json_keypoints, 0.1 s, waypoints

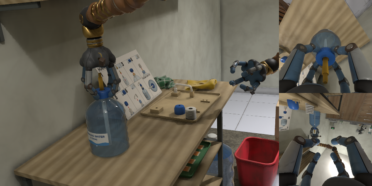R 322 -60 165, 28 96 3, -76 20 62, 60, tips 0 -40 179, 40 0 179, 0 39 179, -40 0 179. L 662 504 248, 0 0 -100, -11 99 0, 58, tips 0 37 178, 37 0 178, 0 -40 177, -40 0 178. Camera -125 1329 615, 56 -76 -32, -82 -56 -10
{"right": {"points": [288.9, -174.9, 160.9, 352.4, -67.6, 139.9, 292.1, -51.8, 189.4], "thumb": [0.0, -39.8, 178.9], "index": [39.7, 0.0, 178.6], "middle": [0.1, 39.4, 179.1], "ring": [-39.8, -0.3, 179.0]}, "left": {"points": [661.5, 504.1, 368.0, 657.6, 542.3, 247.8, 666.2, 465.1, 248.1], "thumb": [0.0, 37.2, 177.7], "index": [37.5, -0.4, 177.6], "middle": [0.0, -40.0, 177.5], "ring": [-39.9, 0.1, 177.8]}}

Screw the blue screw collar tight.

{"right": {"points": [288.8, -174.4, 160.5, 353.2, -67.5, 139.6, 292.5, -51.3, 189.4], "thumb": [0.0, -40.7, 178.9], "index": [40.0, 0.5, 178.7], "middle": [0.2, 39.0, 179.0], "ring": [-39.9, -0.2, 178.7]}, "left": {"points": [661.3, 503.0, 361.2, 661.2, 534.5, 241.1, 661.6, 470.4, 241.3], "thumb": [1.0, 12.2, 165.7], "index": [5.4, -0.7, 161.6], "middle": [-1.1, -5.1, 159.7], "ring": [-4.2, -0.1, 159.5]}}
